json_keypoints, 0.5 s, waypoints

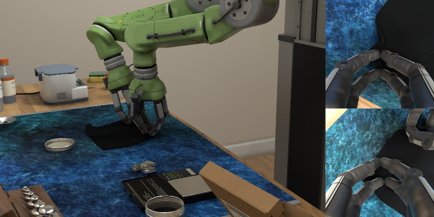R 281 -320 23, -26 25 -93, 68 73 1, 0, tips 18 -5 149, 18 7 149, -18 15 148, -18 -1 147. L 274 -214 19, -10 -12 -99, 73 -68 1, 0, tips 18 7 148, 18 -7 147, -18 -5 148, -18 5 148. Camera 707 981 439, -35 -90 -28, -93 37 -2
{"right": {"points": [311.5, -350.0, 135.0, 274.0, -327.6, 22.8, 287.6, -313.0, 22.9], "thumb": [18.4, -4.9, 148.7], "index": [18.4, 7.0, 149.3], "middle": [-18.4, 15.2, 147.7], "ring": [-18.4, -1.0, 146.7]}, "left": {"points": [285.8, -199.7, 137.6, 281.0, -220.6, 19.1, 266.3, -207.0, 19.0], "thumb": [18.1, 6.9, 147.7], "index": [18.4, -6.9, 147.0], "middle": [-18.4, -4.9, 147.7], "ring": [-18.4, 5.1, 147.9]}}

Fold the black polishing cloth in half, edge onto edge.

{"right": {"points": [310.5, -350.4, 131.7, 272.0, -328.4, 19.8, 285.6, -313.7, 19.7], "thumb": [18.4, 4.1, 144.7], "index": [18.4, -5.0, 143.3], "middle": [-18.4, 0.2, 143.8], "ring": [-18.4, 5.2, 144.0]}, "left": {"points": [284.4, -197.1, 135.0, 278.8, -217.3, 16.5, 264.1, -203.7, 16.5], "thumb": [18.1, -13.3, 137.1], "index": [18.4, 16.7, 133.4], "middle": [-18.4, 21.5, 132.2], "ring": [-18.4, -21.6, 132.2]}}
